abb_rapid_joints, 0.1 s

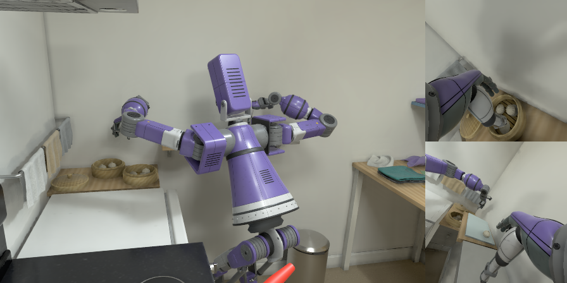R joints -63 76 128 140 126 -47 -8, 353 -198 294, 31 35 -88, 59 66 47, 96, tips 15 -12 123, 21 106 124, 4 106 125, -13 107 122. L joints 141 50 -102 84 -118 82 -107, 648 347 201, 7 6 -100, -77 -63 -9, 56, tips 15 -11 124, 23 -82 125, 7 -82 126, -10 -40 66. Torso joints 367. Base. Camera -1124 892 724, 81 -51 -29, -53 -85 2
T_ROB_R: MoveAbsJ [-62.7,76.5,128.4,139.6,126.2,-46.6,-7.8], vmax, fine, tool0;
T_ROB_R: g_MoveTo 96.0;
T_ROB_R: Set_thumb [15.0,-12.0,123.1];
T_ROB_R: Set_index [21.1,105.7,124.2];
T_ROB_R: Set_middle [4.0,106.2,125.3];
T_ROB_R: Set_ring [-12.5,106.7,121.6];
T_ROB_L: MoveAbsJ [141.4,49.9,-101.7,83.5,-117.7,82.2,-107.2], vmax, fine, tool0;
T_ROB_L: g_MoveTo 55.7;
T_ROB_L: Set_thumb [14.7,-11.4,124.4];
T_ROB_L: Set_index [23.4,-82.1,125.2];
T_ROB_L: Set_middle [6.6,-82.2,125.6];
T_ROB_L: Set_ring [-9.9,-40.1,65.7];
Set_torso [367.0];
Set_base [0.0,0.0,0.0];

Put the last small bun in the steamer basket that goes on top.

T_ROB_R: MoveAbsJ [-62.9,76.2,127.9,139.8,126.0,-46.1,-8.1], vmax, fine, tool0;
T_ROB_L: MoveAbsJ [144.3,49.7,-101.0,90.1,-115.5,85.4,-106.0], vmax, fine, tool0;
T_ROB_L: g_MoveTo 57.0;
T_ROB_L: Set_thumb [14.8,-10.7,124.4];
T_ROB_L: Set_index [23.3,-82.8,125.2];
T_ROB_L: Set_middle [6.6,-82.7,125.7];
T_ROB_L: Set_ring [-9.9,-40.0,65.5];
Set_torso [369.4];
Set_base [-0.1,0.0,0.0];
